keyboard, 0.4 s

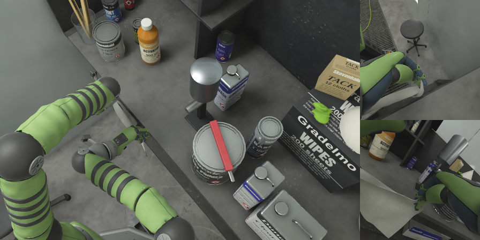R -140 1115 391, 38 90 23, 69 -43 58, 0, tips 13 35 146, 24 46 145, 6 46 144. L -267 1114 547, 19 84 51, 74 -46 48, 0, tips 8 -43 144, 24 -41 144, 6 -55 143. Camera 1182, 0 92 39, 100 0 0

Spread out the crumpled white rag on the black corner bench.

R> a8 r12 s1 L> a7 f1 s5 k3 e1 l1 thumb 0 -1 0
